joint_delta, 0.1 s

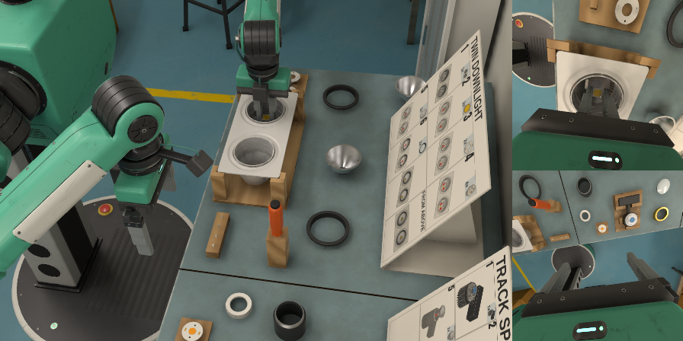R joints 115 75 -83 115 -69 115 -135, 432 -407 1119, 0 0 -100, 0 -100 0, 110. L joints 78 32 -81 115 -99 97 -9, 491 87 871, 0 0 -100, 100 -1 0, 18. Torso joints 553. Base. Camera 738 -957 1868, -18 65 -74, 98 19 -6

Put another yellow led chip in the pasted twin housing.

L489501493496490491499497 B500500500
